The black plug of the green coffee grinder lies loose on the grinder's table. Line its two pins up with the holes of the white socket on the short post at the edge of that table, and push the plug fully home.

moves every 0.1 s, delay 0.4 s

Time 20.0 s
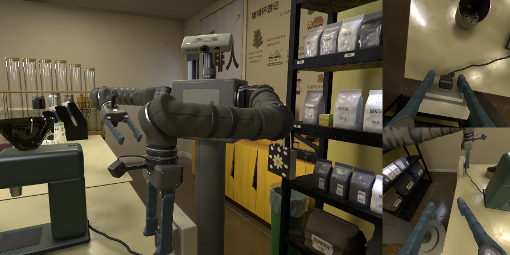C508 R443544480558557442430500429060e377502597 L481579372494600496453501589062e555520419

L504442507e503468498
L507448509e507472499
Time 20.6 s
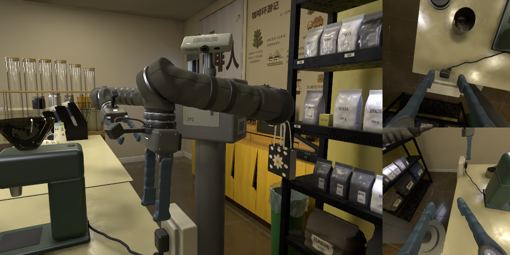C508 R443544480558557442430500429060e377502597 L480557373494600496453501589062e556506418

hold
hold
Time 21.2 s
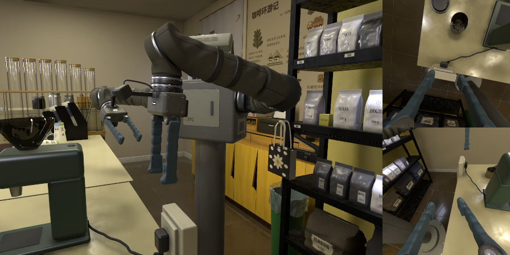C508 R443544480558557442430500429060e377502597 L483545377494600496454501589062e558501417

hold
hold
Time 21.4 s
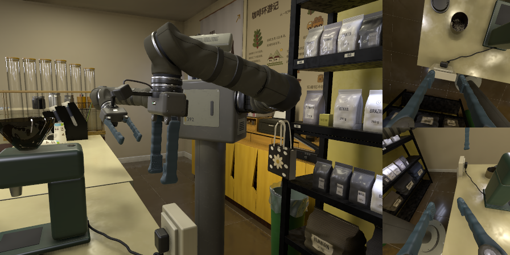C508 R443544480558557442430500429060e377502597 L483545377494600496453500589062e558501417

hold
hold
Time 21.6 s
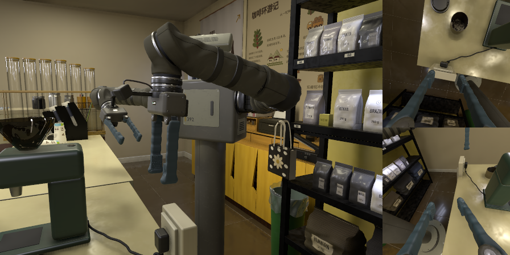C508 R443544480558557442430500429060e377502597 L483545377494600496453500589062e558501417

hold
hold
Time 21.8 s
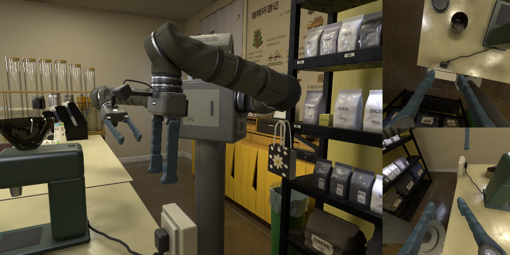C508 R443544480558557442430500429060e377502597 L483545377494600496453500589062e558501417

hold
hold
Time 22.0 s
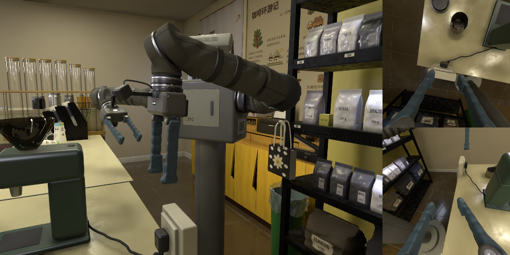C508 R443544480558557442430500429060e377502597 L483545377494600496453500589062e558501417

done
